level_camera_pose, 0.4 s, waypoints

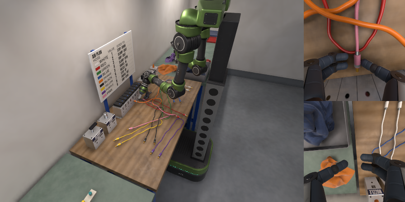R 256 796 1643, 9 99 -5, -41 0 -91, 26, tips 0 -22 130, 12 21 131, -12 21 131. L -99 967 1243, -4 100 3, -65 0 -76, 26, tips 0 22 130, 12 -21 131, -12 -21 131. Base. Camera 969, -2 62 78, 100 3 0
R564699661509599495459500409026t500500500i500500500m500500500 L475742561496600503435500424026t500500500i500500500m500500500 B500500500

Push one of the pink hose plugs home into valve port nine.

R564699661509599495459500409027i500501500m500501500 L475743561497600503435500424026t500500501i500501499
